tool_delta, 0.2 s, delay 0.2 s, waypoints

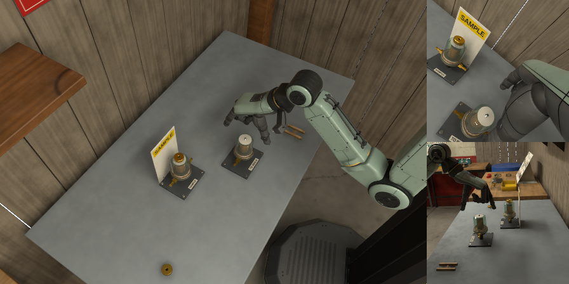R 97 809 605, 0 100 0, -86 0 51, 81, tips 19 -13 148, 20 123 149, 8 53 92, -13 49 80. Camera 974, 0 82 57, 100 0 0

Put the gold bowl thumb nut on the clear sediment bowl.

R505499500500500500494t500504501i499492501m500499498r500500500
